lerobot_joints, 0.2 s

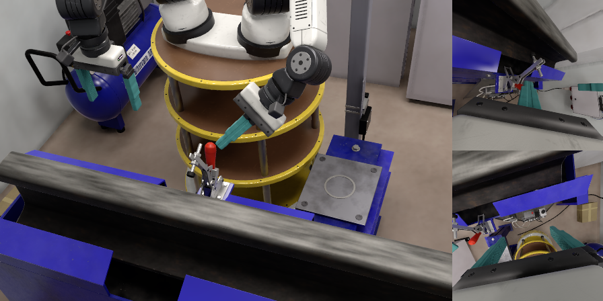R joints -17 31 1 74 -10 77 20, 639 -24 1116, 0 0 -100, 0 -100 0, 110. L joints 33 25 7 102 49 56 -61, 633 242 1046, 41 -65 -64, -19 -75 64, 0. Camera 1389 682 1909, -61 -35 -71, -39 91 -12
{"right_j1.pos": -16.6, "right_j2.pos": 31.1, "right_j3.pos": 1.1, "right_j4.pos": 74.4, "right_j5.pos": -9.6, "right_j6.pos": 77.4, "right_j7.pos": 20.0, "right_grip.pos": 100, "left_j1.pos": 33.0, "left_j2.pos": 25.0, "left_j3.pos": 6.8, "left_j4.pos": 102.3, "left_j5.pos": 49.3, "left_j6.pos": 55.8, "left_j7.pos": -61.0, "left_grip.pos": 0}

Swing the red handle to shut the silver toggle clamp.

{"right_j1.pos": -16.6, "right_j2.pos": 31.1, "right_j3.pos": 1.1, "right_j4.pos": 74.4, "right_j5.pos": -9.6, "right_j6.pos": 77.4, "right_j7.pos": 20.0, "right_grip.pos": 100, "left_j1.pos": 32.1, "left_j2.pos": 25.8, "left_j3.pos": 7.4, "left_j4.pos": 103.3, "left_j5.pos": 50.5, "left_j6.pos": 53.3, "left_j7.pos": -61.4, "left_grip.pos": 0}
